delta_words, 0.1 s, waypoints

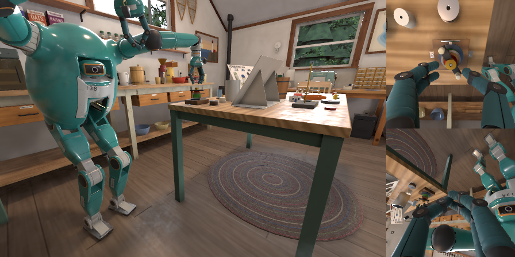R -194 -127 658, 4 84 54, -98 13 -14, 0, tips 0 -3 145, 12 3 146, -12 3 146. L 22 14 1079, 1 100 1, -71 2 -70, 44, tips 0 31 145, 12 -30 146, -12 -30 147. Base. Camera 936, 0 29 96, 100 2 0

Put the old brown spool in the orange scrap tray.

R right 0 tipaway 0t500503499i500498499m500497499 L right 14 up 38 near 11 tipaway 0 open 12t500505500i500494500m500495500 B500500500
